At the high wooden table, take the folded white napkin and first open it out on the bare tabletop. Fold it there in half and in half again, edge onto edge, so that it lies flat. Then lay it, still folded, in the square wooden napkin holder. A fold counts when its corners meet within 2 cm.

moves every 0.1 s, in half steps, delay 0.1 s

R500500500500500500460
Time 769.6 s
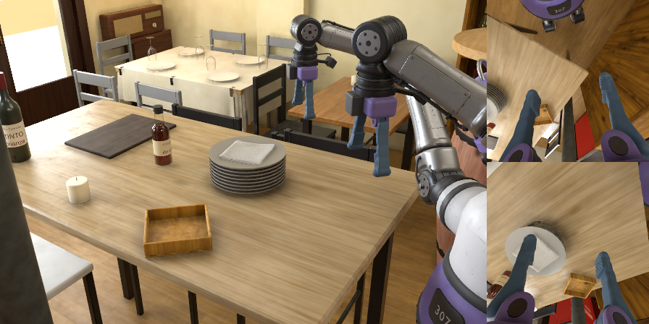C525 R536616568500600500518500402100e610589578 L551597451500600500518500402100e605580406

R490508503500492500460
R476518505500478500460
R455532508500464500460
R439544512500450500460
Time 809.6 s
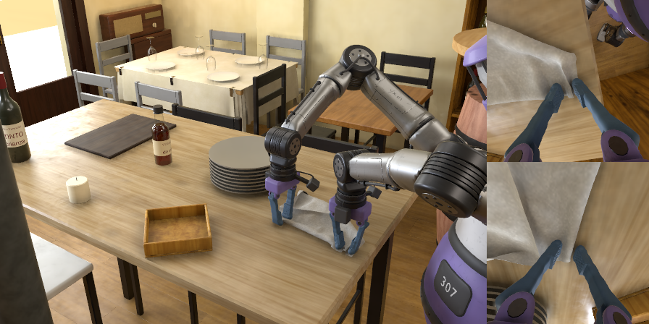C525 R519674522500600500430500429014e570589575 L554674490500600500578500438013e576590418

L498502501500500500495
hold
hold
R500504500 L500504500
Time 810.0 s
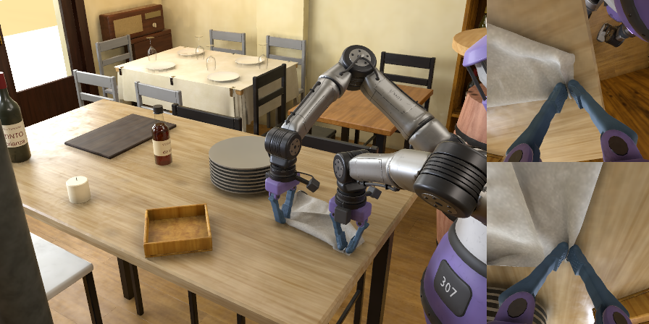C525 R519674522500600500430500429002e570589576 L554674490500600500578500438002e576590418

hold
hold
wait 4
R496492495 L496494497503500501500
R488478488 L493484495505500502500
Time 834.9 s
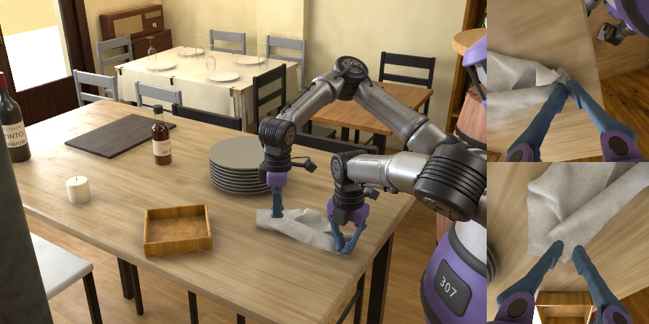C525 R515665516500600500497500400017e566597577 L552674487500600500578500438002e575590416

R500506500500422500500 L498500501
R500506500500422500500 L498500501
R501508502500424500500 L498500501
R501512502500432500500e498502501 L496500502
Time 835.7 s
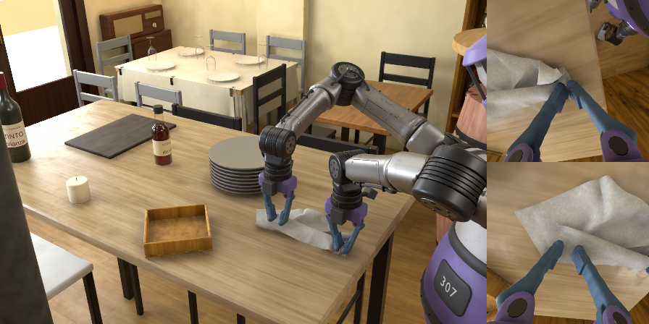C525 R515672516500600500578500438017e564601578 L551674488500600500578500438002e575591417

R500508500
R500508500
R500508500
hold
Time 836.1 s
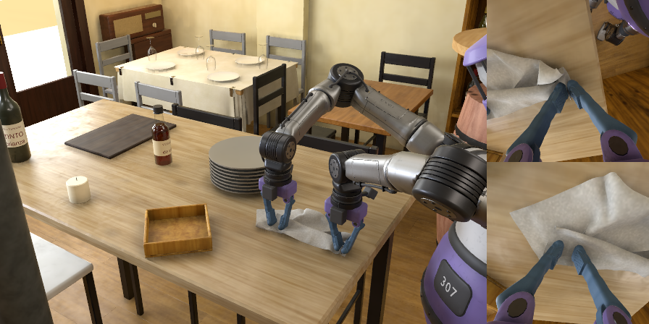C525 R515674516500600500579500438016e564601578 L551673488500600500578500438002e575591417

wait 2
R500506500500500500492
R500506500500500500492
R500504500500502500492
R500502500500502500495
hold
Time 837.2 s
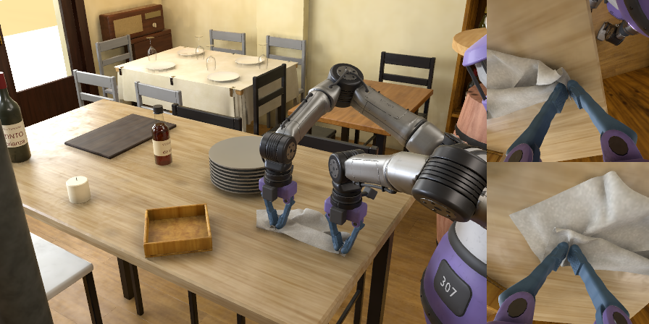C525 R515674516500600500578500438002e564601578 L551673488500600500578500438002e575591417

hold
R501500502 L500498500
R502488504 L501486502
R503472507 L503470505
R505452511 L504450509e515478504
R506440513 L507438510e518474505
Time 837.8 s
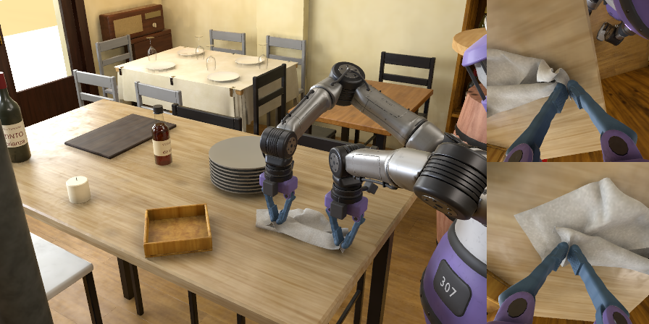C525 R516670518500600500578500438002e565600579 L552669489500600500578500438002e576589416

R505446511 L506446508e514480502
R503464507 L503462505
R502482504 L499480503
hold
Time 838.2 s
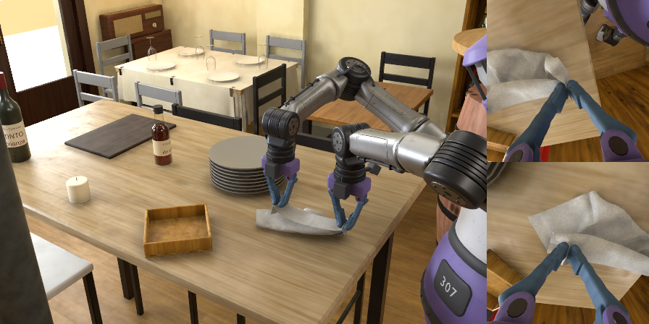C525 R517660520500600500578500438002e568598580 L552658490500600500578500438002e579585417

hold
hold
hold
hold
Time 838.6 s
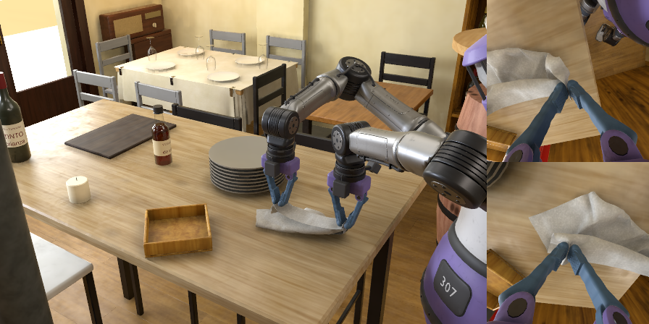C525 R517660520500600500578500438002e569597581 L552658490500600500578500438002e579585417

hold
hold
hold
hold
hold
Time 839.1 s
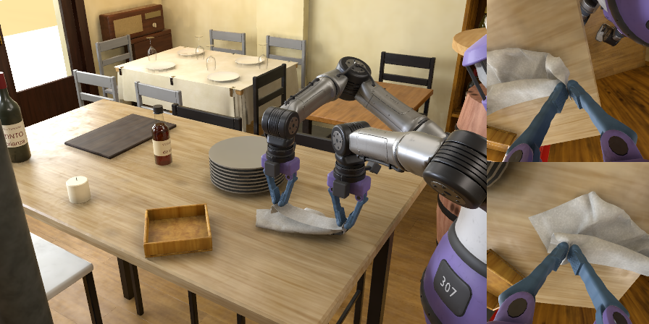C525 R517660520500600500578500438002e569597581 L552658490500600500578500438002e579585417

hold
hold
hold
hold
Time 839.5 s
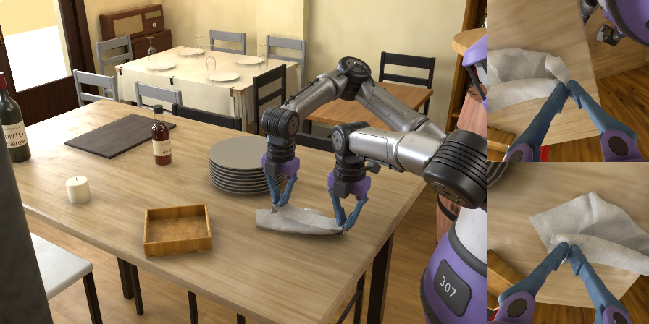C525 R517660520500600500578500438002e569597580 L552658490500600500578500438002e579585417

hold
hold
hold
hold
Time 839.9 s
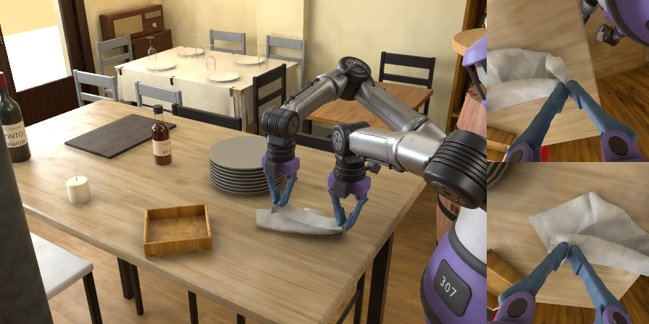C525 R517660520500600500578500438002e569597580 L552658490500600500578500438002e579585417

hold
hold
hold
hold
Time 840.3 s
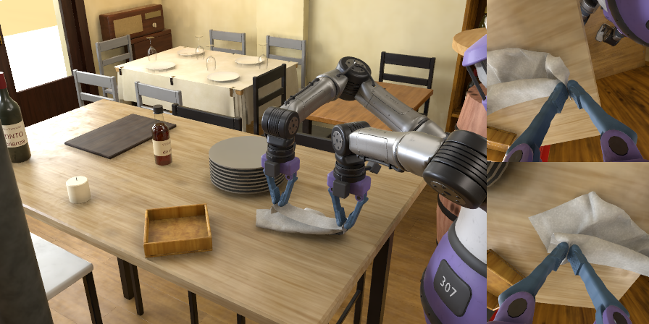C525 R517660520500600500578500438002e569597580 L552658490500600500578500438002e579585417

hold
hold
hold
hold
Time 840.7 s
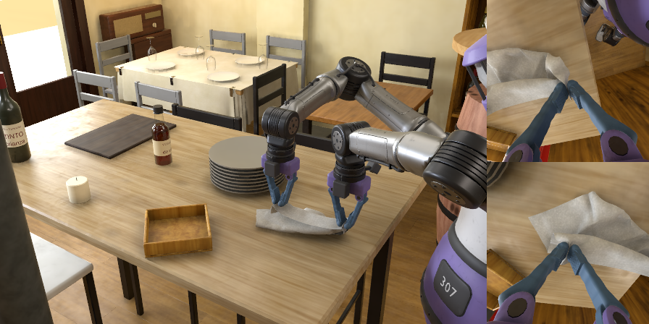C525 R517660520500600500578500438002e569597581 L552658490500600500578500438002e579585417

hold
hold
hold
hold
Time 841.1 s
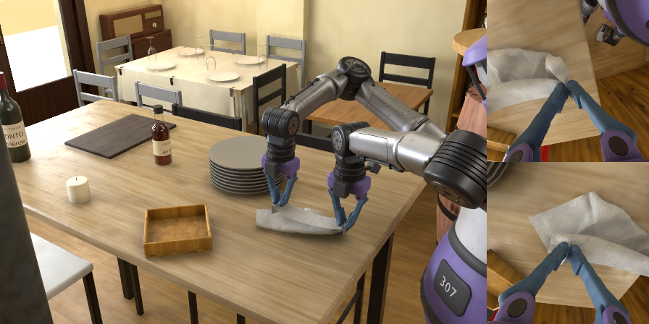C525 R517660520500600500578500438002e569597581 L552658490500600500578500438002e579585417

hold
hold
hold
hold
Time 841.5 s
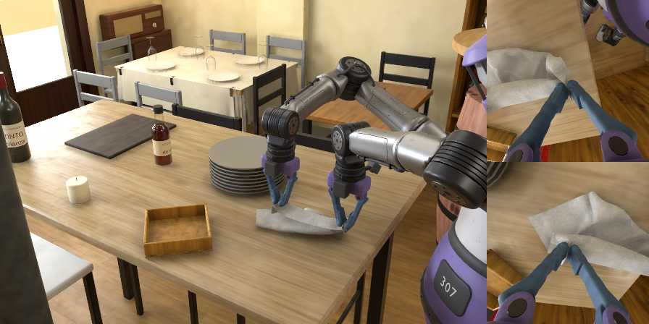C525 R517660520500600500578500438002e569597581 L552658490500600500578500438002e579585417

hold
hold
hold
hold
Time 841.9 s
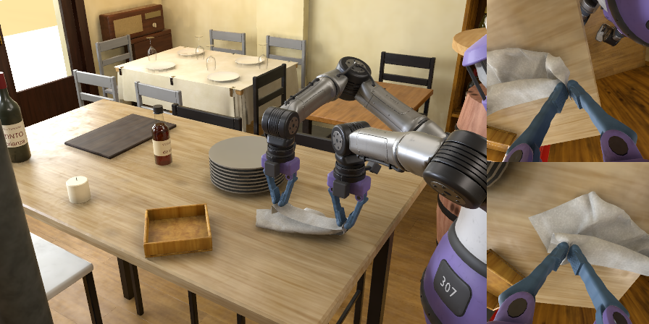C525 R517660520500600500578500438002e569597581 L552658490500600500578500438002e579585417

hold
hold
hold
hold
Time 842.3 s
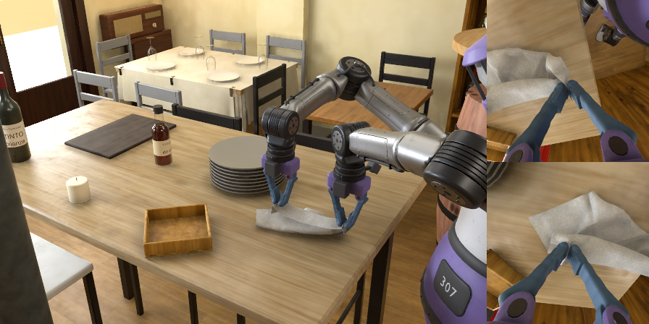C525 R517660520500600500578500438002e569597581 L552658490500600500578500438002e579585417

hold
hold
hold
hold
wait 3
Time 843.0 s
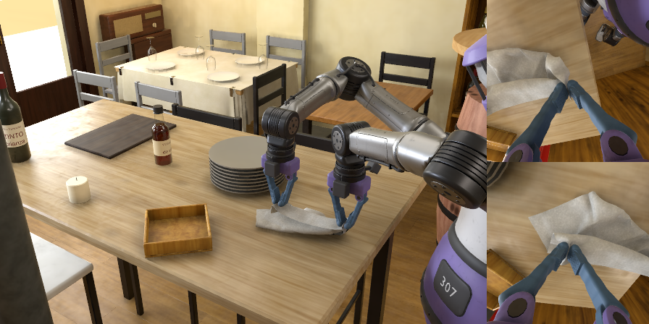C525 R517660520500600500578500438002e569597580 L552658490500600500578500438002e579585417

hold
hold
hold
hold
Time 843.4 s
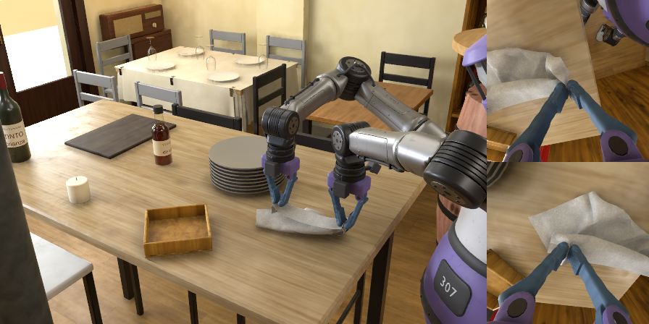C525 R517660520500600500578500438002e569597581 L552658490500600500578500438002e579585417

hold
hold
hold
hold
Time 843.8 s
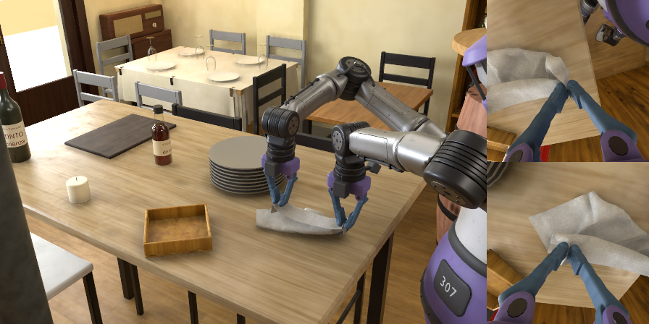C525 R517660520500600500578500438002e569597581 L552658490500600500578500438002e579585417

hold
hold
hold
hold
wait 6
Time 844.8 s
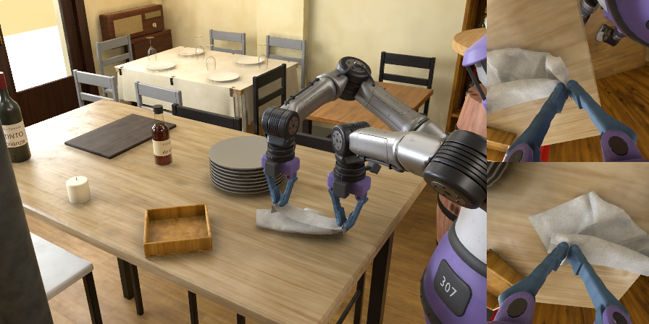C525 R517660520500600500578500438002e569597581 L552658490500600500578500438002e579585417

hold
hold
hold
hold
hold
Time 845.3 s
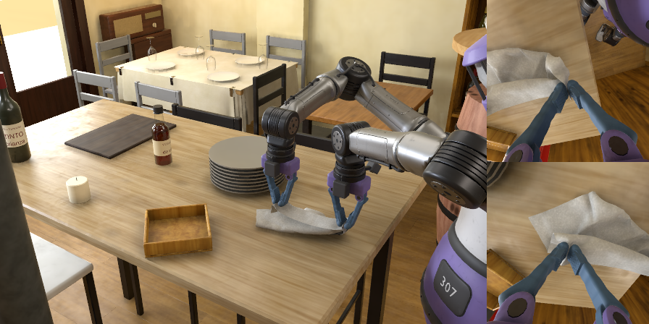C525 R517660520500600500578500438002e569597581 L552658490500600500578500438002e579585417

hold
hold
hold
hold
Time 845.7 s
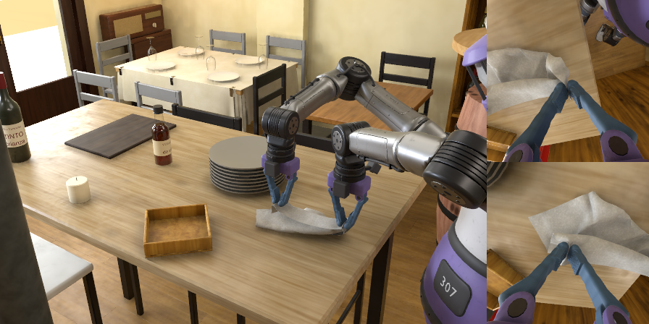C525 R517660520500600500578500438002e569597581 L552658490500600500578500438002e579585417

hold
hold
hold
hold
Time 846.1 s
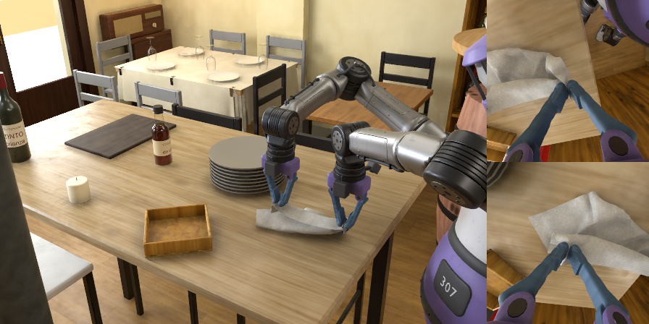C525 R517660520500600500578500438002e569597581 L552658490500600500578500438002e579585417

hold
hold
hold
hold
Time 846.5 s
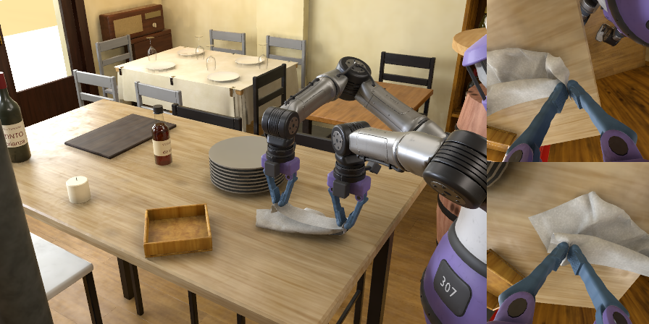C525 R517660520500600500578500438002e569597581 L552658490500600500578500438002e579585417

hold
hold
hold
hold
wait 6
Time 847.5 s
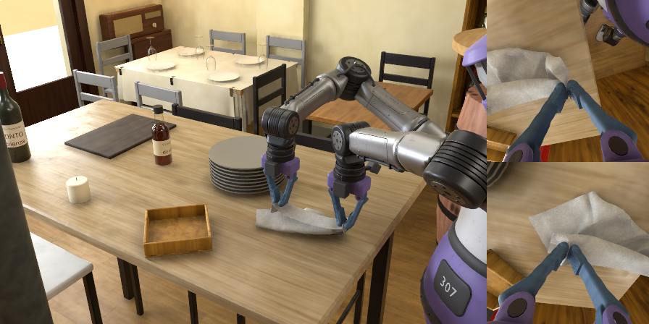C525 R517660520500600500578500438002e569597581 L552658490500600500578500438002e579585417

hold
hold
hold
hold
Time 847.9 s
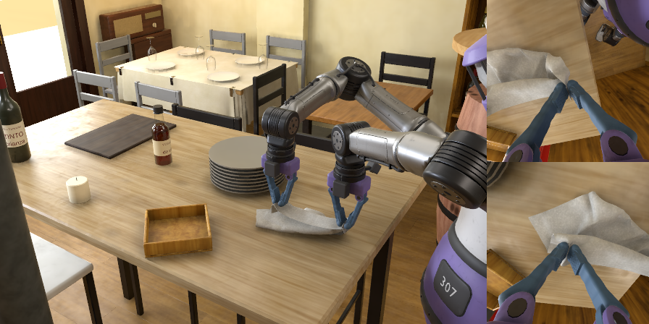C525 R517660520500600500578500438002e569597581 L552658490500600500578500438002e579585417

hold
hold
hold
hold
hold
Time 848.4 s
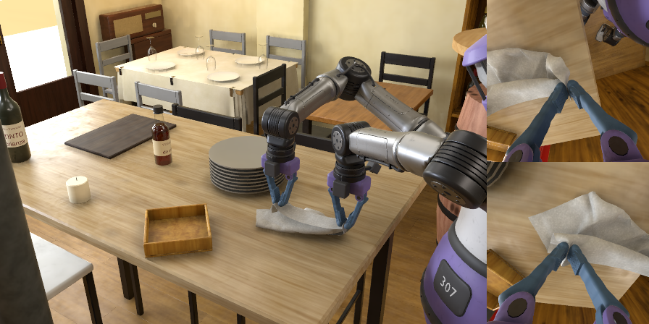C525 R517660520500600500578500438002e569597581 L552658490500600500578500438002e579585417

hold
hold
hold
hold
hold
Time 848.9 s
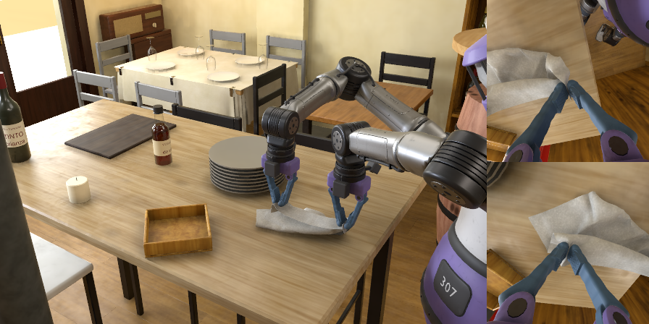C525 R517660520500600500578500438002e569597581 L552658490500600500578500438002e579585417

hold
hold
hold
hold
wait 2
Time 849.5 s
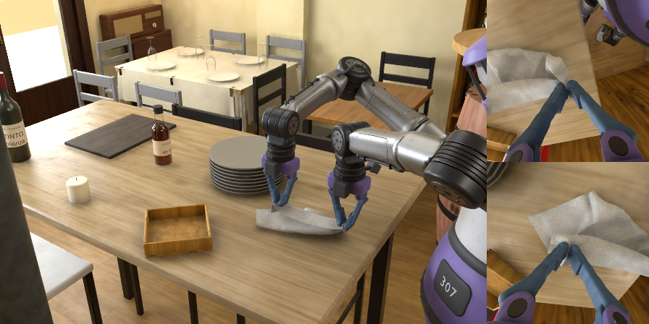C525 R517660520500600500578500438002e569597581 L552658490500600500578500438002e579585417

hold
hold
hold
hold
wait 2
